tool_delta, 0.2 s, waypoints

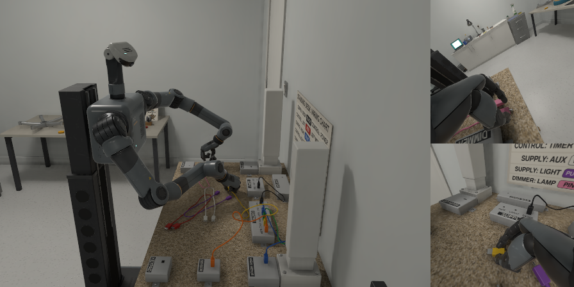R 70 794 1549, -13 85 52, 99 10 9, 2, tips 16 32 123, 24 58 124, 6 44 69, -13 40 61. L -49 772 1883, -1 99 13, 100 0 9, 9, tips 17 -29 123, 25 -64 125, 6 -44 75, -13 -40 66. Base. Camera 808, 0 34 94, 100 0 0

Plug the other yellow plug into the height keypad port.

R502500495500500500498t503519493i498483493m500500498r500500498 L500500500500500500501t500500500i501500499m500500500r500500500
